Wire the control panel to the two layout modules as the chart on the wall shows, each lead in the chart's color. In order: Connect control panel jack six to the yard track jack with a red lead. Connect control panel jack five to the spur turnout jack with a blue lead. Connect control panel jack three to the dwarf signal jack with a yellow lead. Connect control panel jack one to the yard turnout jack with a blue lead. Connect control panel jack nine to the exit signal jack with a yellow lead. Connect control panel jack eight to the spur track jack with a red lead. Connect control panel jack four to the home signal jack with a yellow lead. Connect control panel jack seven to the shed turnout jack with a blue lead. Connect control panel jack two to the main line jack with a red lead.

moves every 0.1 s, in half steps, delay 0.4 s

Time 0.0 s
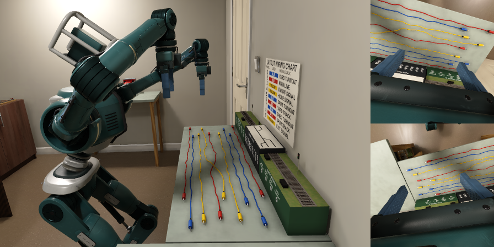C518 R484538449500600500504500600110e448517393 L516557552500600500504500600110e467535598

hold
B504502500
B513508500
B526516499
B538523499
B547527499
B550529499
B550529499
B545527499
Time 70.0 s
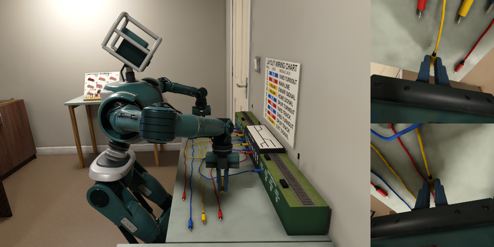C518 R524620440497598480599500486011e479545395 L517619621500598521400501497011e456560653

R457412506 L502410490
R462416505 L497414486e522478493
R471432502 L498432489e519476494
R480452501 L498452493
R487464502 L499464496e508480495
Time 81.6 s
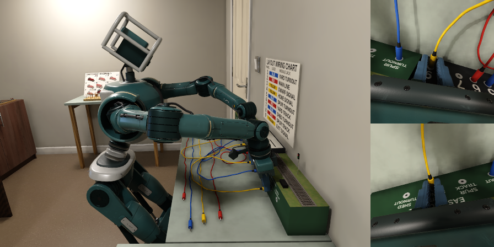C518 R561619434521598506504493600011e484547398 L562620482514598485504515599020e520548555

hold
hold
hold
hold
hold
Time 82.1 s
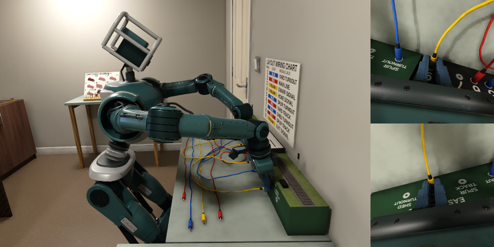C518 R561619434521598506504493600011e484547398 L562620482516598485504515599012e520547555

R502498501 L504498499
L506498500
R504498501 L511500500
L513500500
L517500500
R504498501
L515500501
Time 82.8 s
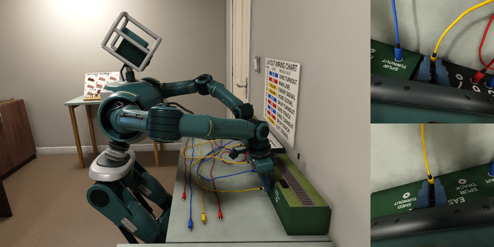C518 R561619434521598505504494600011e485547398 L562620482515598485504515599011e520548555

hold
hold
L506500500
R501498503 L504498501
L500498500
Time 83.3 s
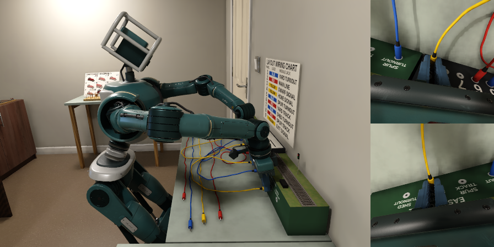C518 R561619434520598505505494600011e485547398 L563620482515598485504514599011e520548554

L497498501
L496498501
hold
hold
R502498501501500498514 L496498501500500500515
R502498501501500498509 L496498501500500500509
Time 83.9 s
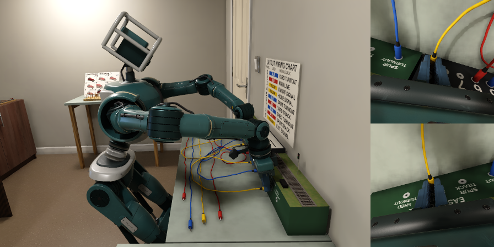C518 R561619434520598505505494600011e485547398 L563620482516597485504515599011e520548555

hold
hold
hold
hold
R496494499 L499492502
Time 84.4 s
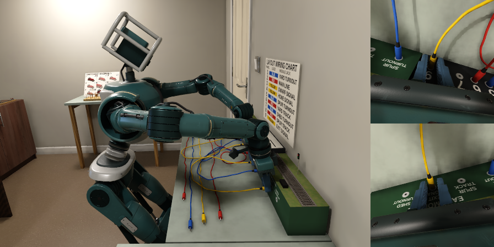C518 R561618434521598505504493600020e484547398 L562620482517597485504515599020e520547555

R494484498 L497482503
R488468498 L491468514
R482456496 L484456526
R475446493e471480487 L478446543
R469442491e467480486 L471444556502498501500
R465448491499506502500e465486485 L468448569502494501500
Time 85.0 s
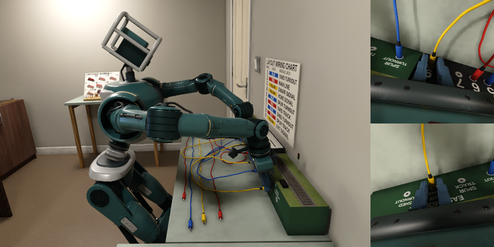C518 R560616434521598506504493600020e483546397 L562617483517597485504515599020e520545557

R465458490499512502500e469492487 L470456576502488501500
R466468488499522502500e471494487 L472466583501476503500
R469474487499532502500 L473472586503466503500
R469480485499536502500 L475478593503464503500e475458570
R468484482501536503504 L476482600503464503504e471464575
